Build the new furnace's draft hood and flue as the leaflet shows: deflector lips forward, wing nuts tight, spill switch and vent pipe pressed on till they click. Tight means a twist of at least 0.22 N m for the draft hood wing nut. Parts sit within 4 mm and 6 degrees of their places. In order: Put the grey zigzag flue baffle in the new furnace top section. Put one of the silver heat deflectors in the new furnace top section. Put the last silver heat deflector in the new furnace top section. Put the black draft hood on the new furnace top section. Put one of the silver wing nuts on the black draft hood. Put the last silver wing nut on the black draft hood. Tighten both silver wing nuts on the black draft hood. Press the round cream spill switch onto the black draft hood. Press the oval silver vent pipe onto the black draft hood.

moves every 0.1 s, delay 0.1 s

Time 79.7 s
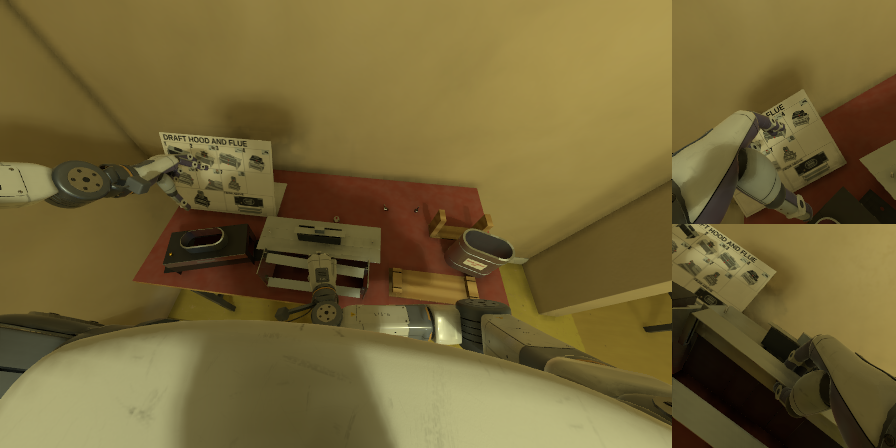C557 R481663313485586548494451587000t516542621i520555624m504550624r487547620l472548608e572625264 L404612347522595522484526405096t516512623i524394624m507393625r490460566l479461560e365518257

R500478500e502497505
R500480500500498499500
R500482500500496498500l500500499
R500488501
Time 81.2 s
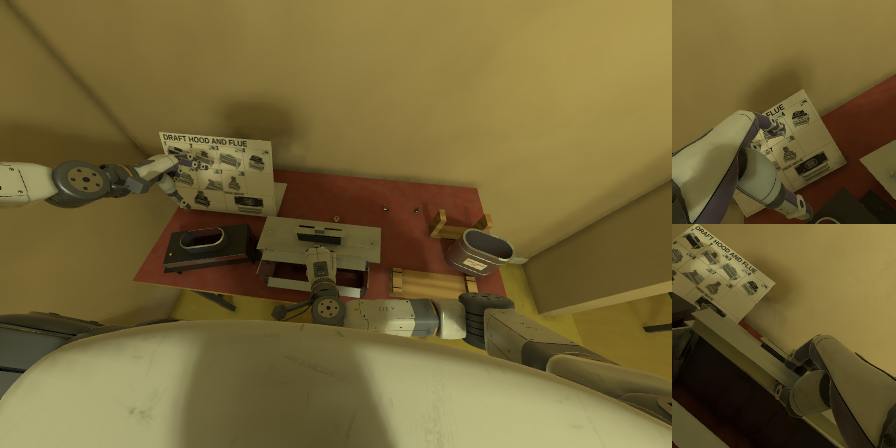C557 R481654312487587548489451586000t516542621i520555624m504550624r488547620l472549608e574623267 L404612347522595522484526405096t516512623i524394624m507393625r490460566l479461560e365518257

R497503500
R498503500m501491495l501500499
R500505500
R501506500500500501500
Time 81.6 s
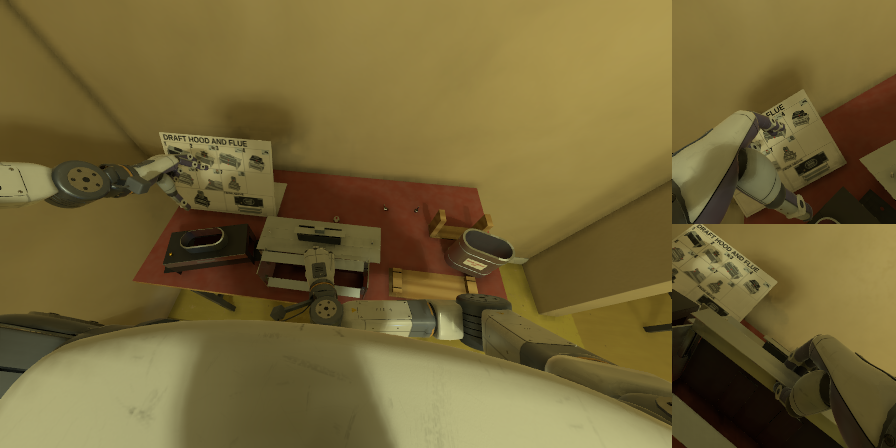C557 R480656313487587548489451586000t516542621i520555624m503550624r488547620l472549608e573624266 L404612347522595522484526405096t516512623i524394624m507393625r490460566l479461560e365518257

R501507500500500502500l502498499
R501509499e502500499
R502513499500500502500e502500499
R502517500e500501498
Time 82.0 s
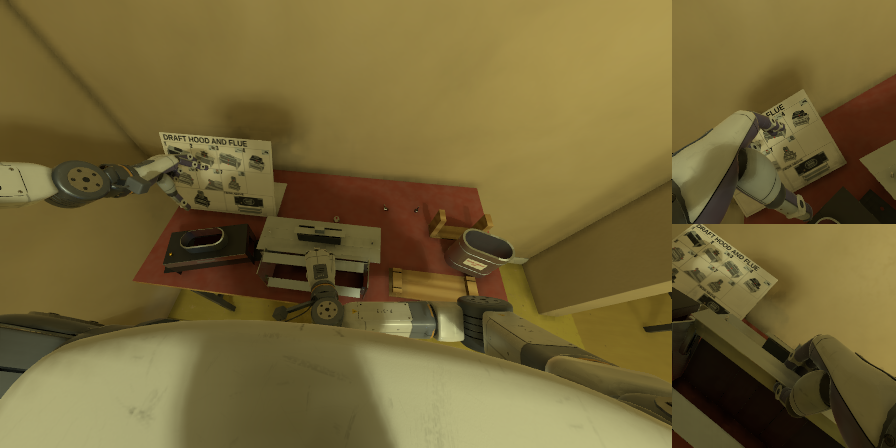C557 R480659313486587548490450586000t516542621i520555624m503550624r488547620l472549608e573624266 L404612347522595522484526405096t516512623i524394624m507393625r490460566l479461560e365518257

R501520500e499503496
R500520500e497503496
R500518499e497503496
R500511500e498501498
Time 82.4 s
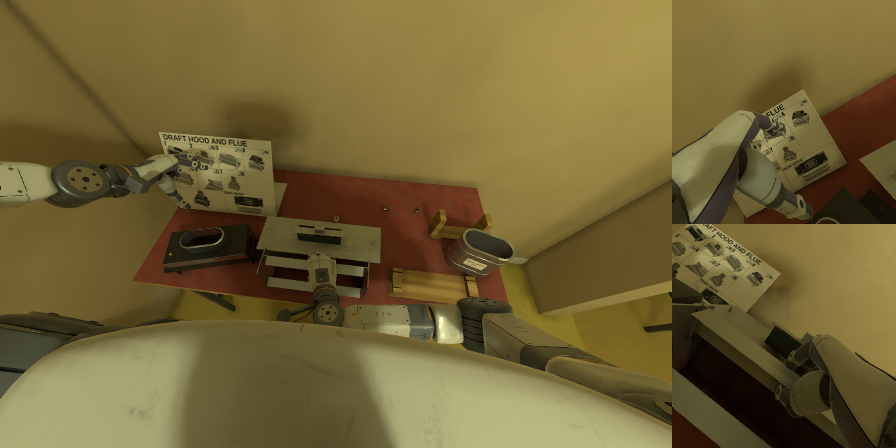C557 R480667313485586548491450586000t516542621i520555624m503550624r488547620l472549608e573625264 L404612347522595522484526405096t516512623i524394624m507393625r490460566l479461560e365518257

hold
hold
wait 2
Li499500500m499500500r500501505l501500501
Li498500500r499498527l501503513
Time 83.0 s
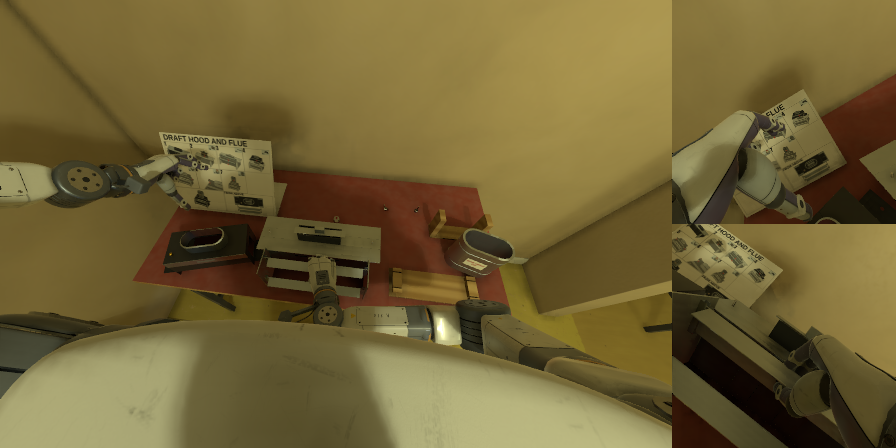C557 R480669313485586548491450586000t516542621i520555624m503550624r488547620l472549608e572625264 L404612347522595522484526405096t516512623i524394624m506393625r490460566l479461560e365518257

Li498500500m498500500r496471551l499491538
Rl500498499 Li498500500r498445549l495458547
Lr498437527l491438530
Lr501465507l494448506
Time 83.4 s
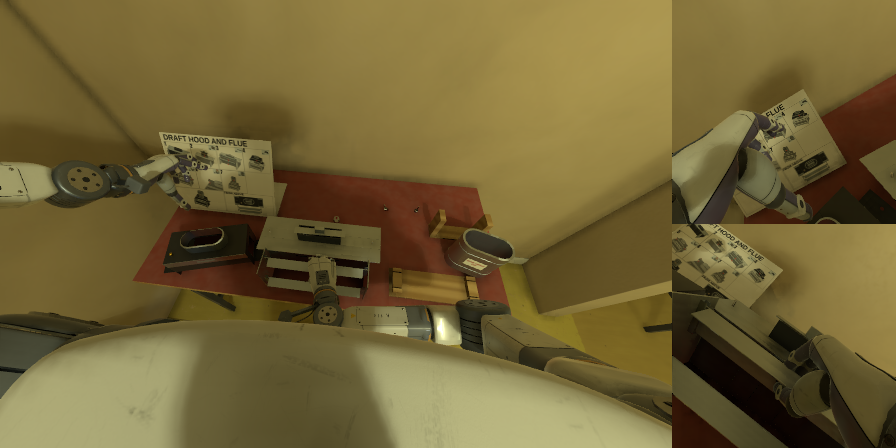C557 R480669313485586548491450586000t516542621i520555624m503550624r488547620l472549608e573625264 L404612347522595522484526405096t516512623i521394624m505393625r487424622l476439607e365518257

Lr500484498l499475495
Lr500492499l501490496
R500500499t498512496i500490496m501495498r500497499l500499500 L496493499500501502500l500495497
R500499498t500499500i500499500m500499500r500499500l499500500 L488482497501502505500l499496498
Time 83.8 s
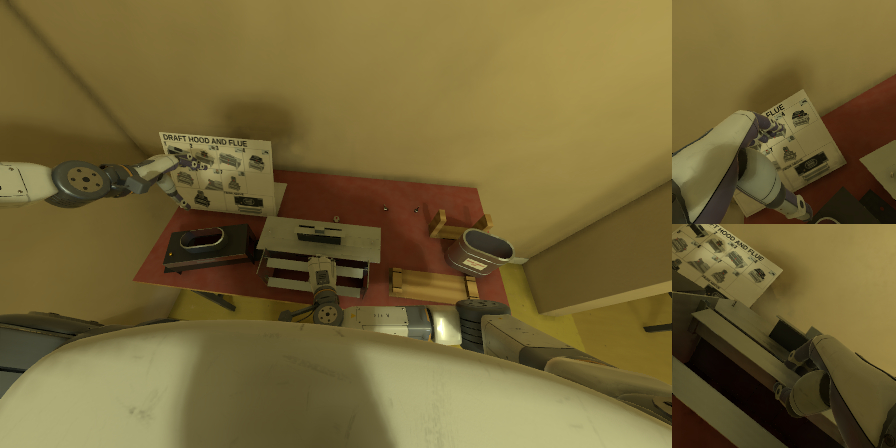C557 R480669313484586548491450586000t516542621i520555624m503550624r488547620l471548607e572625264 L403612347522595522484526405096t516512623i521394624m504393625r487395622l473399604e365518257

R500498497t500498500i500502500m500502500r500502500l499502500 L478470495501503508500
R499498496t500496500i500504500m500504500r500505500l500503500 L470461492500503510500
R499494494t499489501i500510500m499517500r500517501l499514501 L464460490497504512500l500498499
R499488493t499478502i500520500m500525500r500528500l501527501 L462467489492504512500e505488474
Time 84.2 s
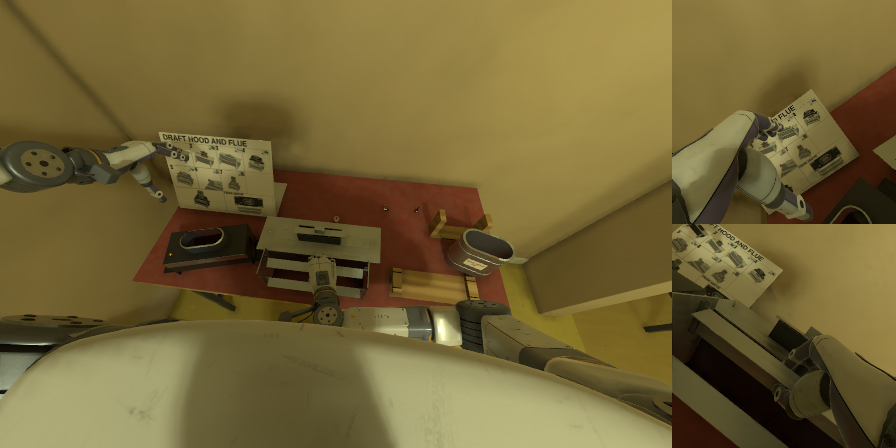C557 R480668312485586548491450586003t517539622i521560625m502554625r488551621l471551608e573625263 L394600344512597522478524405096t516512623i521394624m504393625r487393622l472396603e366514248

R499481492t499483502i500521499m501520499r500520500l502523501 L466486488487503511500e506487492
R499475493i500512500m502510500r500511500l502514500 L475512488484501510500
R499471493t499496501i500500501l501505500 L487536487486499508500
R499470492i500495501m501499501l500501500e500499503 L496550487490495506500
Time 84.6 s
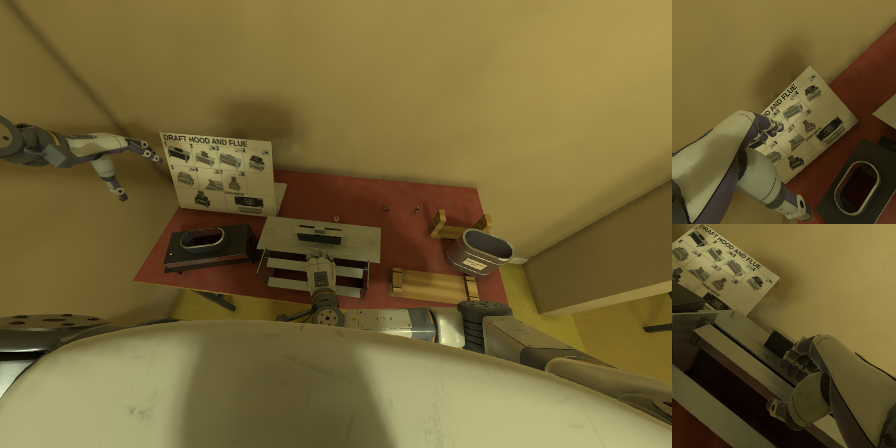C557 R480659308484586548491450586043t515520624i521579625m504576625r488575621l472577609e573625263 L381601338497600503473502404096t516512623i521394624m504393625r487393622l472395602e368508246

R505474493500501500500r500501500e505498504 L502551487495492505500
R516481497e515495503 L506546489498492504500
R527488502e525492500 L508540492500492504500e541482572
R536490505499501501500e534488499 L509541494501490504500e537499571
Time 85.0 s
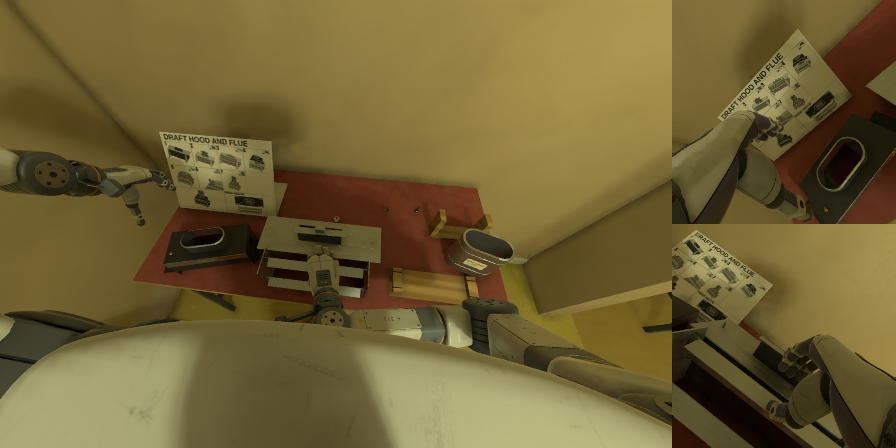C557 R484651307485586548491450586041t515519624i521575625m504575625r488575621l472577609e576624264 L382617334492600497482496402096t516512623i521394624m504393625r487393622l472395602e377501263

R546487505498501501500e544483496 L508549496502487505500e534517574
R553485505497502500500e552477494 L508555497502485505500e531533572
R558483506497502500500e556472491 L509555500502484505500e524543562
R558483507497502501500e555468489 L510547504502486504500e522543549
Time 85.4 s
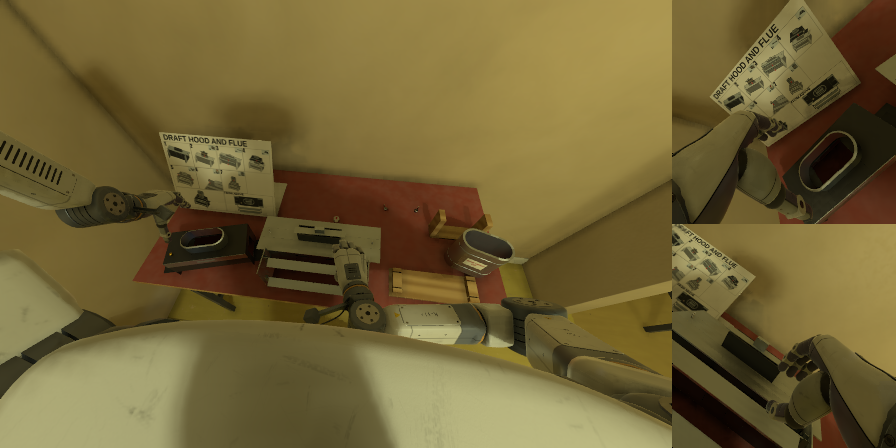C557 R504645309485588546493453588041t515519624i521575625m504575625r488576621l472577609e597615262 L386638333486599498502498400096t516512623i521394624m504393625r487393622l472395602e392510297

R558483506497502501500e555463486 L508539506502488503500e535539549
R558482505496502501500e552459482 L506528505502492501500e534530539
R558483506496502501500e549455478 L503515503
R558483506496502501500e547451474
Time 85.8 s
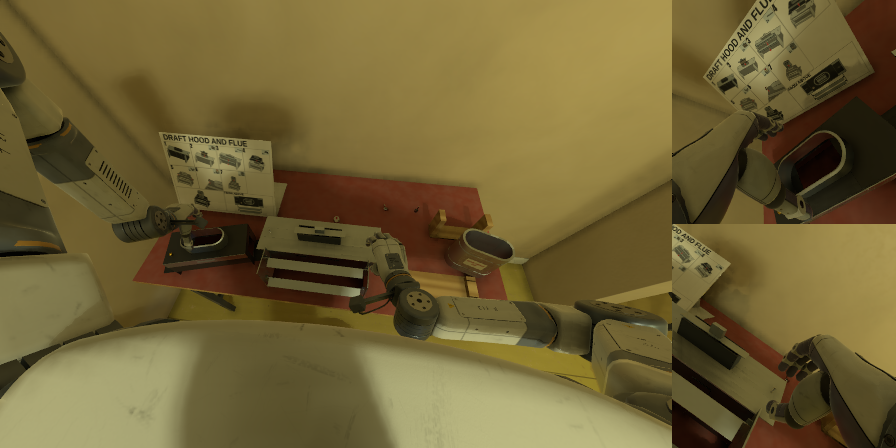C557 R524639311485589542496457590041t515519624i521575625m504575625r488576621l472577609e613604258 L388650335484599498514500401096t516512623i521394624m504393625r487393622l472395602e401520309

R557482505496502500500e542447471 L499500500500500500500
R557482506496502500500e538445467
R558483506496502501500e532443463
R559483507497503501500
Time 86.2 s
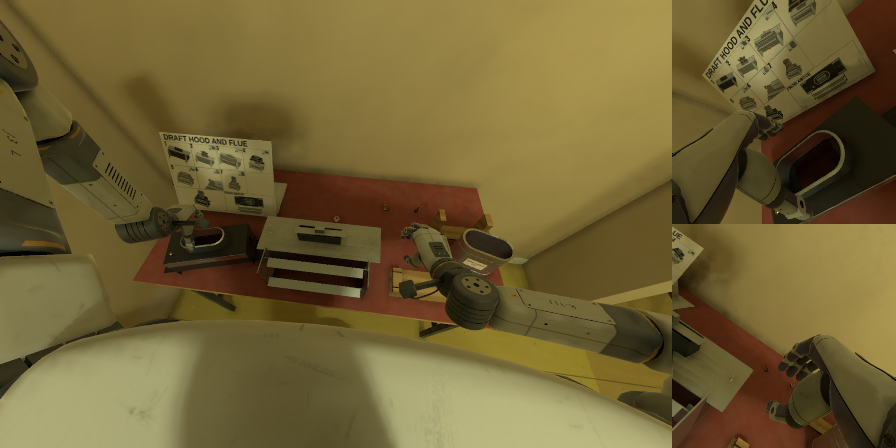C557 R547633313486592538499462592041t515519624i521575625m504575625r488576621l472577609e630584247 L388651335484599498514500401096t516512623i521394624m504393625r487393622l472395602e402522311

R558483506497503501500
R558482506496502501500
R557483506496502501500
R559482506497502501500
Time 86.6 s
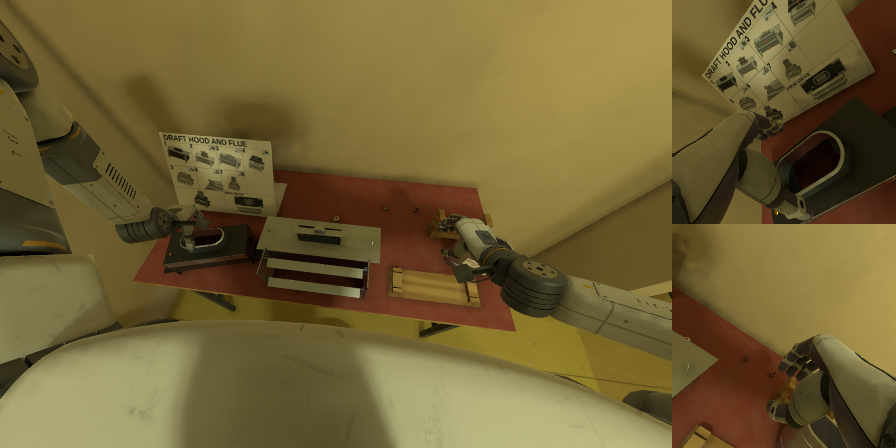C557 R572625316485593533503467594041t515519624i521575625m504575625r488576621l472577609e639559227 L388651335484599498514500401096t516512623i521394624m504393625r487393622l472395602e402522311

R558483506497502501500
R560483506496502501500
R559483506497502501500
R556483506497502501500
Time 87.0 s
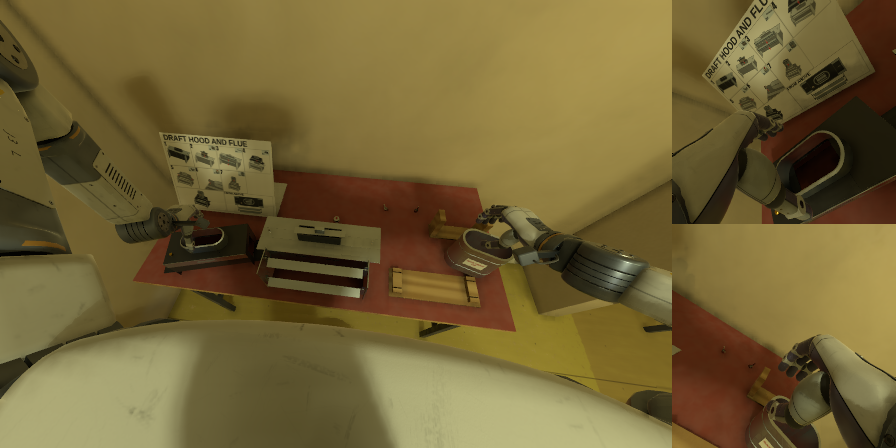C557 R592620318485594529505471596041t515519624i521575625m504575625r488576621l472577609e638549217 L388651335484599498514500401096t516512623i521394624m504393625r487393622l472395602e402522311

R553485505
R546487505498501501500e497483491
R540488504e497483497 L500500500
R529491504499501501500
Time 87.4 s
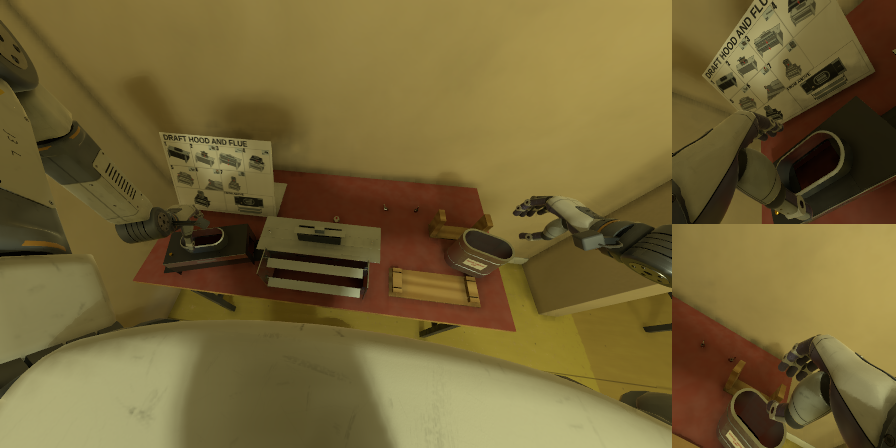C557 R613613320484595527507474596041t515519624i521575625m504575625r488576621l472577609e637539211 L388650335484599498514500401096t516512623i521394624m504393625r487393622l472395602e402522311

R515495502
hold
hold
hold
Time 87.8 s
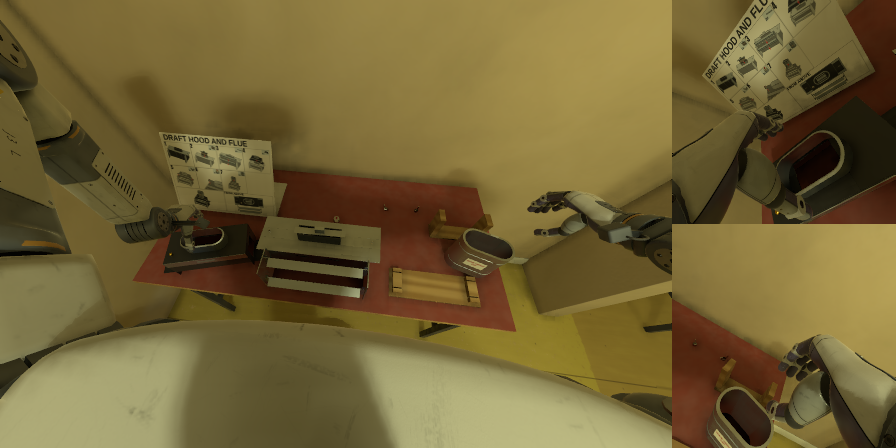C557 R617612320484595527508474596041t515519624i521575625m504575625r488576621l472577609e637536211 L388650335484599498514500401096t516512623i521394624m504393625r487393622l472395602e402522311

hold
hold
L490489501500499497500e478488481
L478478501500499492500e454478457
L467465500502499486500e437472431
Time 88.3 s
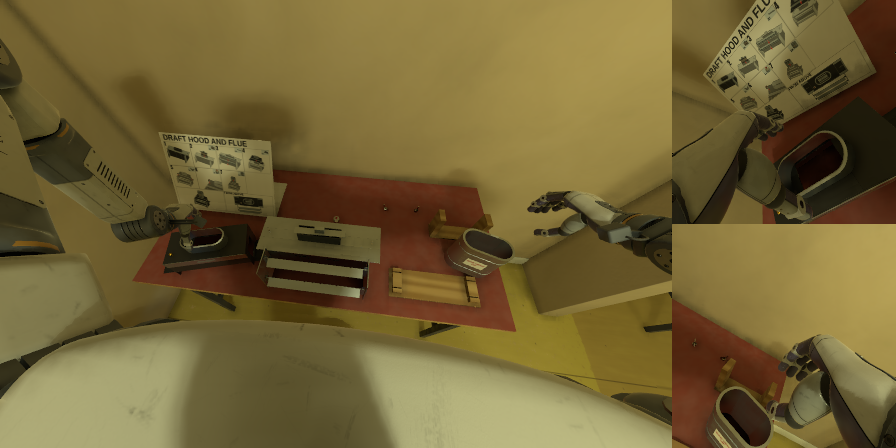C558 R617612320484595526508475596041t515519624i521575625m504575625r488576621l472577609e636536211 L386648335486599497515500401096t516512623i521394624m504393625r487393622l472395602e400521309

R499499498 L464461496503500484500e440476421
L471462494504501486500e453483426
L481467494504501490500e467490438
L487470496505502492500e474496443
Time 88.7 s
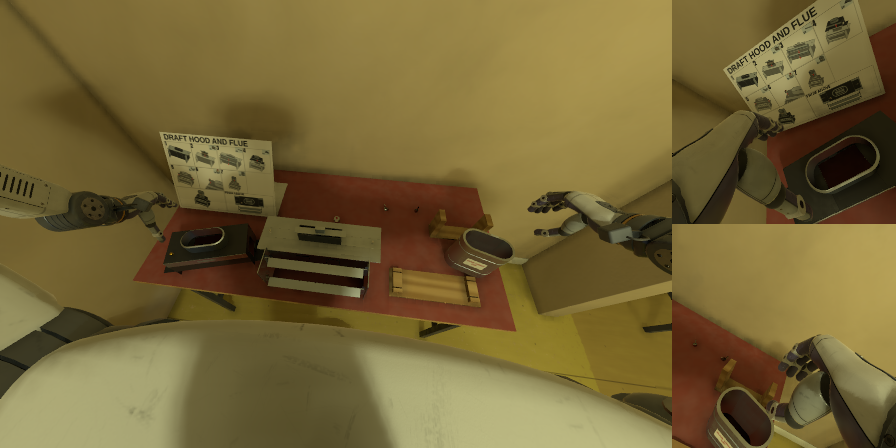C557 R617612320484595527508474596041t515519624i521575625m504575625r488576621l472577609e637536212 L375634334505600502514501401096t516512623i521394624m504393625r487393622l472395602e379511282

L490472496504502492500e476502441
L494477495503503494500
L497480496503503496500e488504461
L499481496503503496500e499493481
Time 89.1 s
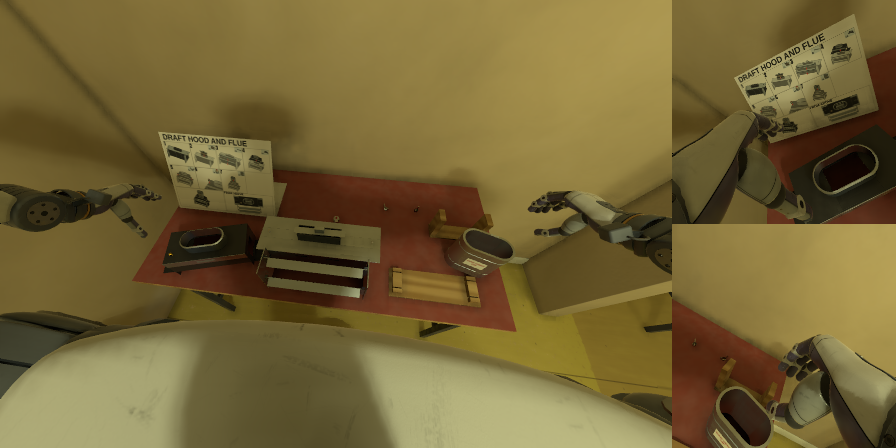C557 R617612320484595527508474596041t515519624i521575625m504575625r488576621l472577609e636536211 L372623332515599506512505401096t516512623i521394624m504393625r487393622l472395602e369511259

L501482496502503496500e509483499
L503482496502504496500e514478508
L504481496502505496500e518476514
L508478493501510494500e524473522
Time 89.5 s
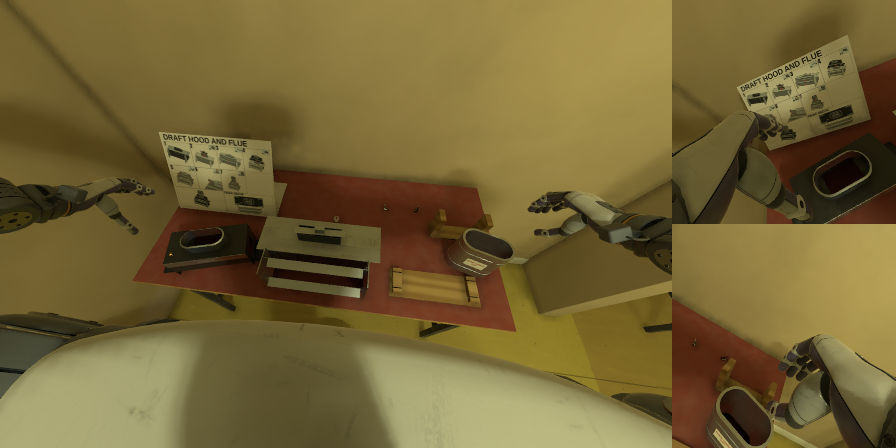C557 R617612320484595526508475596041t515519624i521575625m504575625r488576621l472577609e636536211 L372616330521597509507508401096t516512623i521394624m504393625r487393622l472395602e372504257

L514481491498515494500e526475526
L520499492494516498500
L523521497492513504500
L520539502494505510500
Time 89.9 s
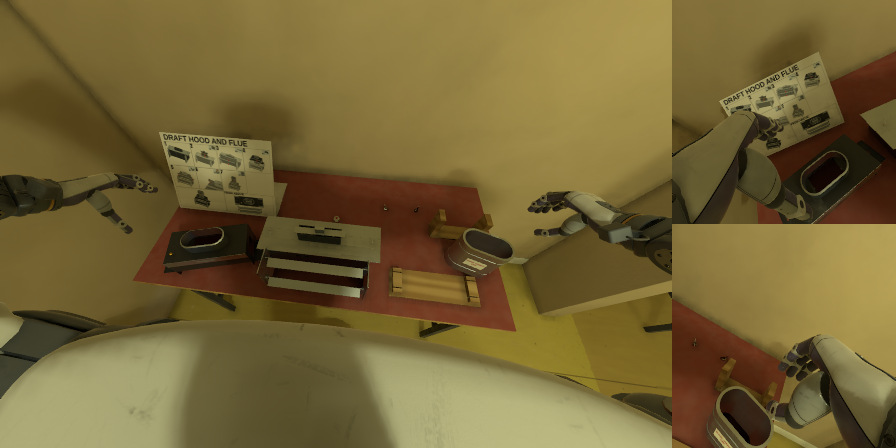C557 R617612320484595526508474596041t515519624i521575625m504575625r488576621l472577609e636536212 L379614327524597499488502401096t516512623i521394624m504393625r487393622l472395602e379499266

L515546505497498513500
L511540503499494512500
L509531502499494510500e457570453
L509524504500495509500e471562467
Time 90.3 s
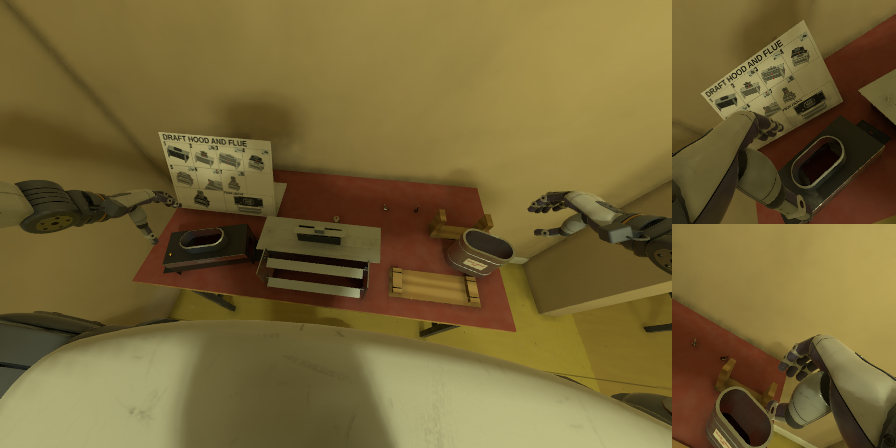C557 R617612320484595526508474596041t515519624i521575625m504575625r488576621l472577609e636536211 L383629328510599497492498400096t516512623i521394624m504393625r487393622l472395602e368513258

L508523507500495509500e483549486
L509527510501492510500e489548499
L510533511501489513500
L511536512502488514500
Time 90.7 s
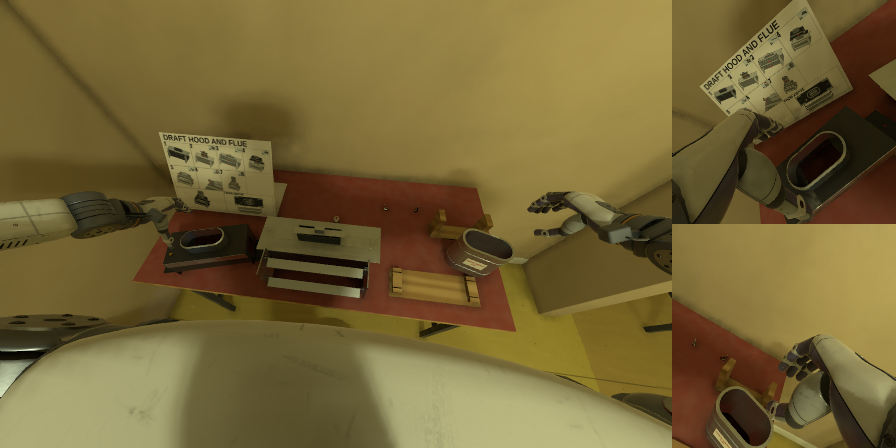C557 R617612320484595526508475596041t515519624i521575625m504575625r488576621l472577609e636536211 L386641332496600497503497400096t516512623i521394624m504393625r487393622l472395602e358540251

L510533511501488514500
L507524508501491511500
L504512504
hold
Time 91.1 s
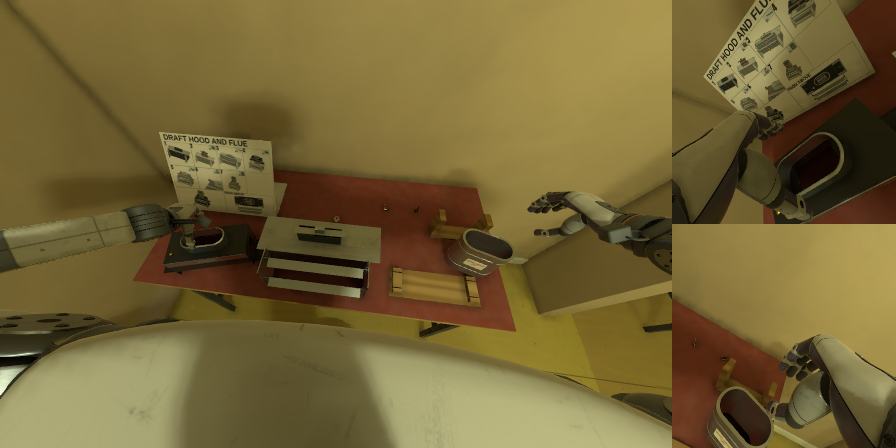C557 R617612320484595526508475596041t515519624i521575625m504575625r488576621l472577609e637536211 L389650335482598497515500401096t516512623i521394624m504393625r487393622l472395602e359555256

hold
hold
hold
L500502500
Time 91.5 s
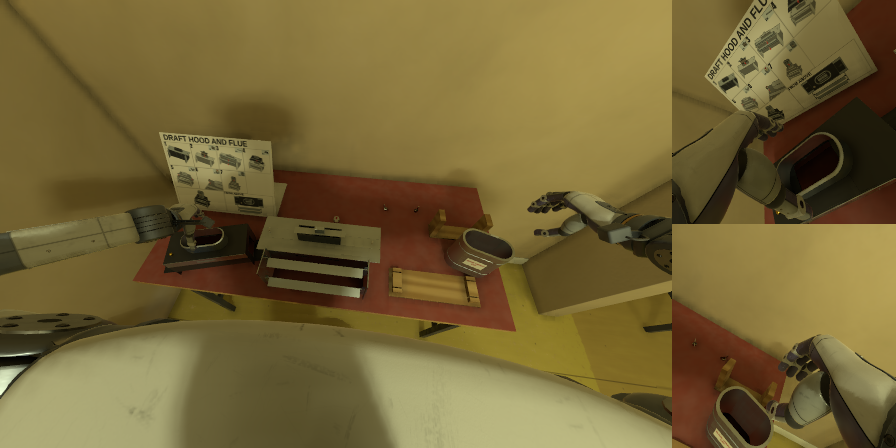C557 R617612320484595527508474596041t515519624i521575625m504575625r488576621l472577609e637536212 L389650335482598497515500401096t516512623i521394624m504393625r487393622l472395602e359557257

L500510499500500499500
L499519498
L499526498
L499528500
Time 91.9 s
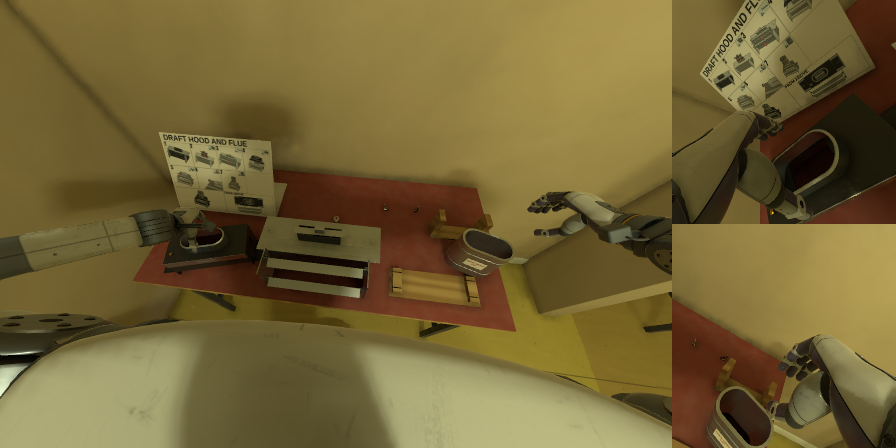C557 R617612320484595527508474596041t515519624i521575625m504575625r488576621l472577609e636536212 L389655335482598497515500401096t516512623i521394624m504393625r487393622l472395602e359559257

L500525500
L500519500
L500511500
L500504500500500500500
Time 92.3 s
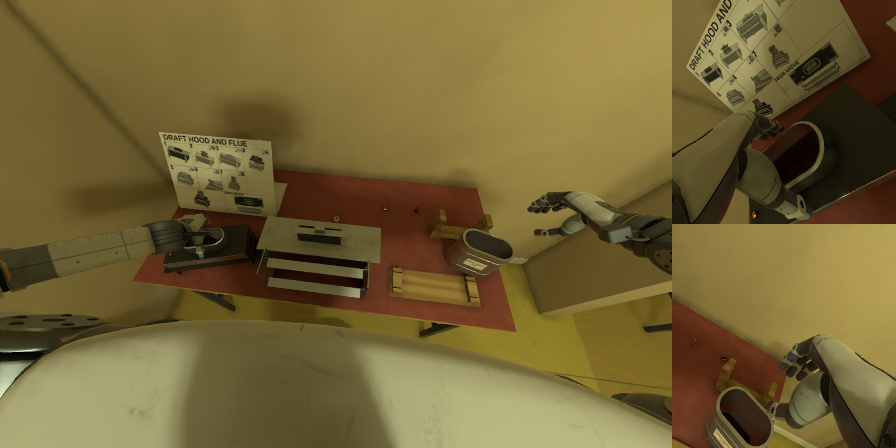C557 R617612320484595526508474596041t515519624i521575625m504575625r488576621l472577609e636536211 L389664335482598497515500401096t516512623i521394624m504393625r487393622l472395602e361566258

hold
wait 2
Lt499490501i500505501m500505500r500505500l500503502
hold
Lt500491501i500507501m500505500l500503502
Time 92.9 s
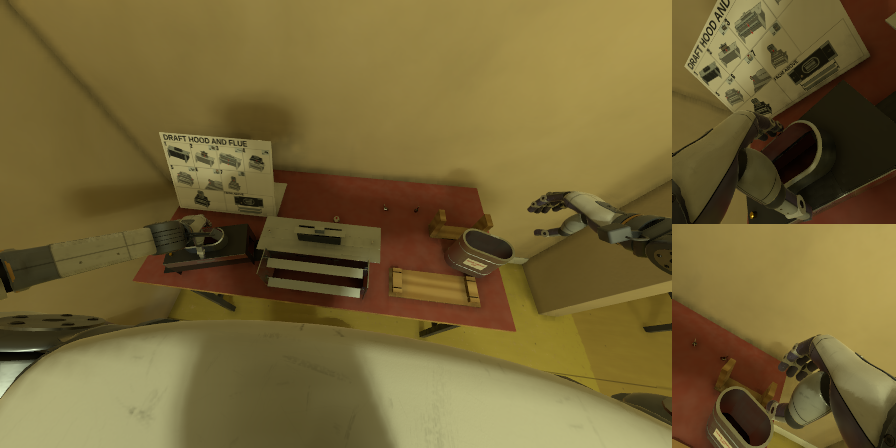C557 R617612320484595526508474596041t515519624i521575625m504575625r488576621l472577609e636536211 L389664335483598497515500401096t515510623i521396625m504394625r487394622l472396602e361566259

Lt500493500i500506500m500505500r500504500l500504502
Lt500494500m500505500r500504500
Lt500494500i500504500m500505500r500504500l500503501
Lt500493500i500505500m500505500r500504500
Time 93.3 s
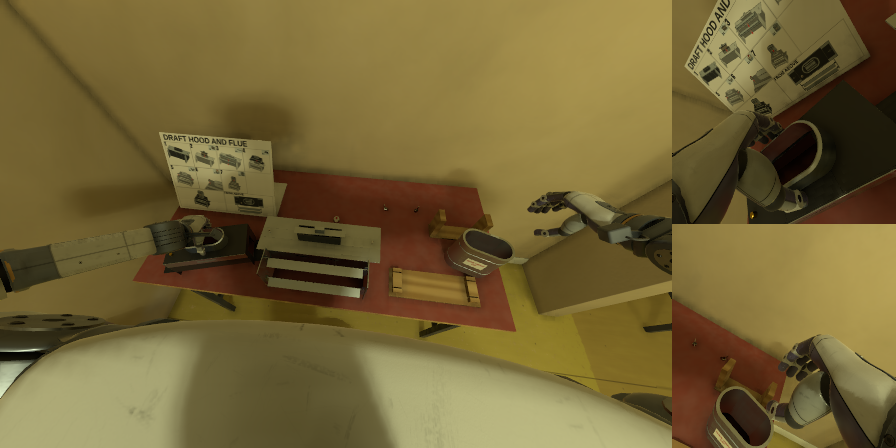C557 R617612320484595527508474596041t515519624i521575625m504575625r488576621l472577609e636536212 L389664335483598497515500401081t515498624i521405625m504401625r488400622l472401605e361566259

Lt500492500i500505500m500505500r500504500l500499500
Lt500493500i500505500m500505500r500504500l501509504
Lt500499500i500505500m500505500r500504500l501515504
Li500505500m500505500r500504500l500502501
